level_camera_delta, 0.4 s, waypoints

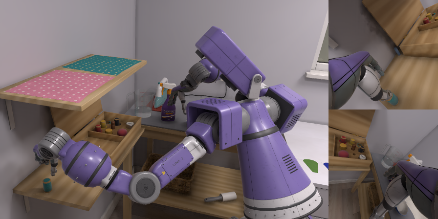R 91 493 1174, 0 100 0, -58 0 81, 96, tips 15 -12 123, 21 106 124, 4 106 125, -13 107 122. L -371 585 793, -12 98 15, 64 19 -75, 26, tips 15 -18 125, 15 -75 125, 6 -43 75, -10 -41 66. Base. Camera 676, 2 40 92, 100 -6 0

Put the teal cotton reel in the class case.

R500500500 L489523482499499500501t500501500i500500500m500500500r500500500 B500500500
